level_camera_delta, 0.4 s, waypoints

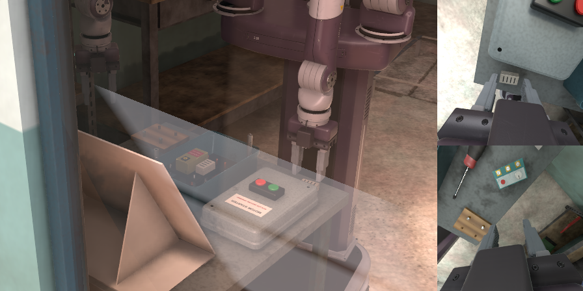R -256 679 1527, 0 100 0, -98 0 -21, 47. L 214 777 1377, 0 100 0, -86 0 51, 46. Base. Camera 827, 1 46 89, 100 -2 0

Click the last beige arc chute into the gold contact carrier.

R501500500 L503530501 B500500500
